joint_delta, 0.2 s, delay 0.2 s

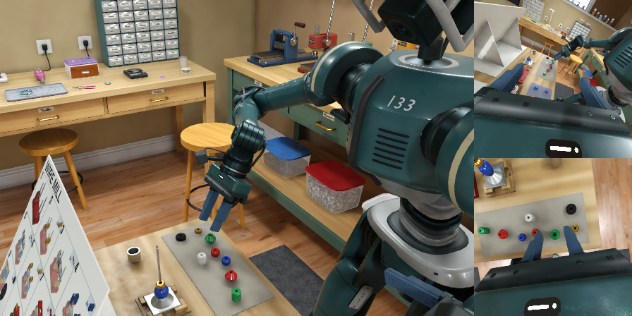R joints 45 56 -65 135 -140 81 58, 396 -172 61, 47 12 -87, 26 -97 0, 41. L joints -7 43 38 112 128 -93 135, 338 314 246, 24 -96 -17, -95 -27 17, 110. Torso joints 429. Base. Camera 597 636 630, -28 -85 -44, -95 31 0

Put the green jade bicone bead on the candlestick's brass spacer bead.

R465492478475450466501500
